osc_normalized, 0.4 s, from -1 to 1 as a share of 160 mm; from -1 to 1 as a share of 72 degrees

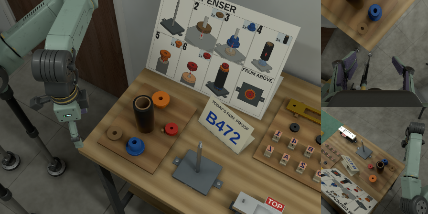R 532 -99 162, 0 -1 -100, 33 -94 1, 92. Camera 871 -544 1005, -14 54 -83, 98 19 -4

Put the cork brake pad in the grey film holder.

[0.130, 0.185, -0.039, 0.006, 0.003, 0.058, -0.52]
